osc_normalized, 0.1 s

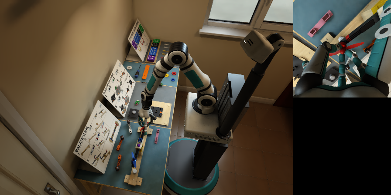R 438 82 119, 0 33 -94, 100 -8 -3, 18, tips 0 -16 147, 113 -36 129, 10 15 147, -11 15 146, -110 -35 132. Base. Camera 279 887 1378, 12 -64 -76, -98 -19 1

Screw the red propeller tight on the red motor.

[0.000, 0.000, 0.000, 0.000, 0.000, 0.000, 1.00, 0.000, 0.010, 0.000, 0.000, 0.000, 0.000, -0.005, -0.010, 0.002, 0.004, -0.007, 0.000, 0.000, 0.000, 0.000, 0.000, 0.000, 0.000]
